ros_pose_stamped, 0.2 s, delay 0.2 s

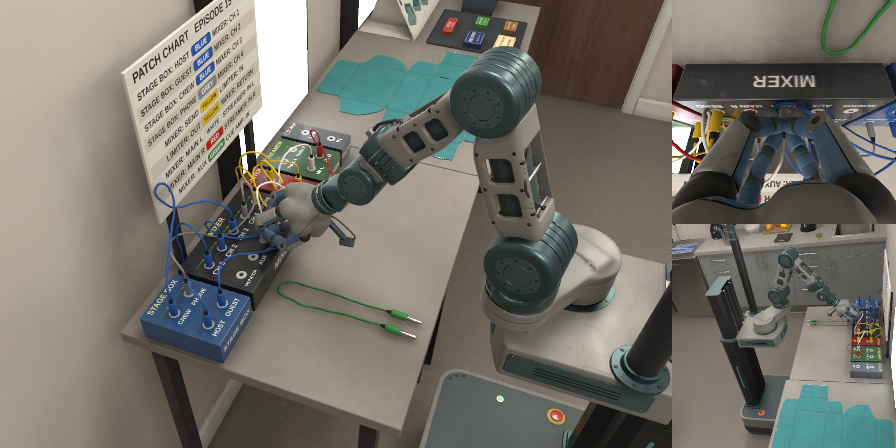R 624 86 939, 72 0 -70, 50 70 51, 6, tips 0 -10 157, 9 0 156, 0 15 158, -15 0 157. Base. Camera 215 845 1758, 24 -69 -68, -94 -35 2
pose: {position: {x: 0.6245, y: 0.0856, z: 0.9389}, orientation: {x: 0.355, y: 0.850, z: 0.149, w: 0.359}}
gripper: {position: 0.0058}
thumb: {thumb_x: 0.0000, thumb_y: -0.0097, thumb_z: 0.1566}
index: {index_x: 0.0092, index_y: 0.0000, index_z: 0.1561}
middle: {middle_x: 0.0000, middle_y: 0.0151, middle_z: 0.1575}
ring: {ring_x: -0.0149, ring_y: 0.0000, ring_z: 0.1573}
base: {forward: 0.0000, left: 0.0000, turn_left: 0.000}

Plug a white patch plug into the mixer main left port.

pose: {position: {x: 0.6246, y: 0.0857, z: 0.9409}, orientation: {x: 0.355, y: 0.849, z: 0.150, w: 0.362}}
gripper: {position: 0.0280}
thumb: {thumb_x: 0.0000, thumb_y: -0.0244, thumb_z: 0.1571}
index: {index_x: 0.0246, index_y: 0.0000, index_z: 0.1574}
middle: {middle_x: 0.0000, middle_y: 0.0246, middle_z: 0.1572}
ring: {ring_x: -0.0245, ring_y: 0.0000, ring_z: 0.1574}
base: {forward: 0.0002, left: 0.0000, turn_left: 0.000}
